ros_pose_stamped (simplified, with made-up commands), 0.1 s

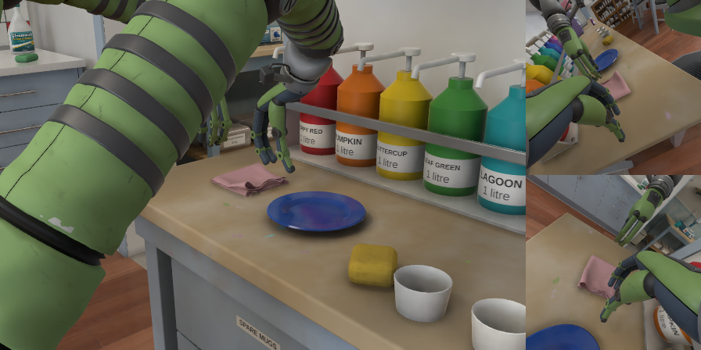R 667 99 920, 4 -4 -100, 13 99 -4, 49, tips 15 9 146, 23 73 144, 7 73 144. L 658 314 921, 0 0 -100, 3 100 0, 32, tips 15 -18 147, 23 -64 144, 6 -65 144. Camera 25 -624 1234, 60 72 -33, 77 -64 -1
right_pose: {position: {x: 0.6667, y: 0.0995, z: 0.9200}, orientation: {x: 0.064, y: 0.998, z: -0.019, w: 0.022}}
right_gripper: {position: 0.0489}
right_thumb: {thumb_x: 0.0145, thumb_y: 0.0094, thumb_z: 0.1461}
right_index: {index_x: 0.0233, index_y: 0.0732, index_z: 0.1440}
right_middle: {middle_x: 0.0066, middle_y: 0.0734, middle_z: 0.1439}
left_pose: {position: {x: 0.6580, y: 0.3139, z: 0.9208}, orientation: {x: 0.017, y: 1.000, z: -0.001, w: 0.000}}
left_gripper: {position: 0.0319}
left_thumb: {thumb_x: 0.0147, thumb_y: -0.0176, thumb_z: 0.1465}
left_index: {index_x: 0.0233, index_y: -0.0644, index_z: 0.1438}
left_middle: {middle_x: 0.0062, middle_y: -0.0646, middle_z: 0.1437}

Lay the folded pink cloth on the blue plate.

right_pose: {position: {x: 0.6531, y: 0.0467, z: 0.9531}, orientation: {x: 0.135, y: 0.991, z: -0.010, w: 0.010}}
right_gripper: {position: 0.0794}
right_thumb: {thumb_x: 0.0155, thumb_y: -0.0076, thumb_z: 0.1436}
right_index: {index_x: 0.0233, index_y: 0.0893, index_z: 0.1440}
right_middle: {middle_x: 0.0061, middle_y: 0.0895, middle_z: 0.1439}
left_pose: {position: {x: 0.6577, y: 0.3095, z: 0.9206}, orientation: {x: 0.017, y: 1.000, z: 0.000, w: 0.000}}
left_thumb: {thumb_x: 0.0148, thumb_y: -0.0180, thumb_z: 0.1465}
left_index: {index_x: 0.0233, index_y: -0.0640, index_z: 0.1437}
left_middle: {middle_x: 0.0061, middle_y: -0.0642, middle_z: 0.1437}
